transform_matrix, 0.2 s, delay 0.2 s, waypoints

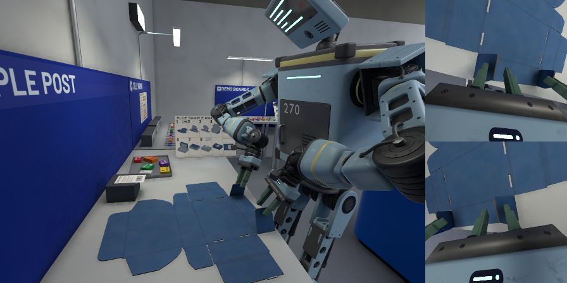R 282 -71 75, 45 23 -86, -1 -97 -26, 35. L 284 112 76, 45 -25 -86, -2 -96 27, 35. Base. Camera 658 644 460, -31 -92 -25, -95 32 3
right matrix: 0.891 -0.005 0.455 0.282 -0.121 -0.967 0.225 -0.071 0.438 -0.255 -0.862 0.075; gripper: 0.035
left matrix: 0.895 -0.021 0.446 0.284 0.100 -0.964 -0.247 0.112 0.435 0.266 -0.860 0.076; gripper: 0.035
base: 0.000 0.000 0.000

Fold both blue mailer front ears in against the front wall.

right matrix: 0.819 -0.009 0.573 0.283 -0.016 -1.000 0.007 -0.104 0.573 -0.015 -0.819 0.046
left matrix: 0.817 -0.020 0.576 0.287 0.001 -0.999 -0.036 0.144 0.577 0.030 -0.816 0.048
base: -0.001 0.000 0.000
